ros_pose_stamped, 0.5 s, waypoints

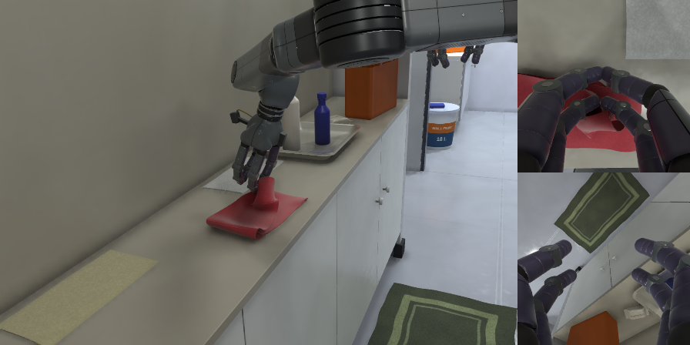R 644 -39 1124, 0 0 -100, 0 100 0, 79, tips 22 -49 176, 22 49 176, -22 49 176, -22 -49 176. L 558 613 904, 25 24 -94, 68 -73 -1, 0, tips 22 4 177, 22 -9 177, -22 -14 177, -22 5 175. Camera -434 884 1320, 89 -26 -36, -31 -95 -7
right_pose: {position: {x: 0.6438, y: -0.0395, z: 1.1238}, orientation: {x: 0.000, y: -1.000, z: 0.000, w: 0.000}}
right_gripper: {position: 0.0793}
right_thumb: {thumb_x: 0.0221, thumb_y: -0.0494, thumb_z: 0.1759}
right_index: {index_x: 0.0221, index_y: 0.0491, index_z: 0.1758}
right_middle: {middle_x: -0.0221, middle_y: 0.0491, middle_z: 0.1758}
right_ring: {ring_x: -0.0221, ring_y: -0.0491, ring_z: 0.1758}
left_pose: {position: {x: 0.5583, y: 0.6127, z: 0.9044}, orientation: {x: -0.916, y: -0.361, z: -0.162, w: 0.067}}
left_gripper: {position: 0.0000}
left_thumb: {thumb_x: 0.0223, thumb_y: 0.0039, thumb_z: 0.1765}
left_index: {index_x: 0.0221, index_y: -0.0092, index_z: 0.1770}
left_middle: {middle_x: -0.0221, middle_y: -0.0140, middle_z: 0.1770}
left_ring: {ring_x: -0.0221, ring_y: 0.0045, ring_z: 0.1751}

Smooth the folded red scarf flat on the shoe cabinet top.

right_pose: {position: {x: 0.6439, y: -0.0392, z: 1.1236}, orientation: {x: 0.000, y: -1.000, z: 0.000, w: 0.000}}
right_gripper: {position: 0.0799}
right_thumb: {thumb_x: 0.0221, thumb_y: -0.0497, thumb_z: 0.1759}
right_index: {index_x: 0.0221, index_y: 0.0496, index_z: 0.1755}
right_middle: {middle_x: -0.0221, middle_y: 0.0496, middle_z: 0.1755}
right_ring: {ring_x: -0.0221, ring_y: -0.0496, ring_z: 0.1755}
left_pose: {position: {x: 0.5634, y: 0.6104, z: 0.8881}, orientation: {x: -0.916, y: -0.362, z: -0.162, w: 0.066}}
left_thumb: {thumb_x: 0.0223, thumb_y: -0.0120, thumb_z: 0.1682}
left_index: {index_x: 0.0221, index_y: 0.0136, index_z: 0.1654}
left_middle: {middle_x: -0.0221, middle_y: 0.0089, middle_z: 0.1663}
left_ring: {ring_x: -0.0221, ring_y: -0.0148, ring_z: 0.1654}
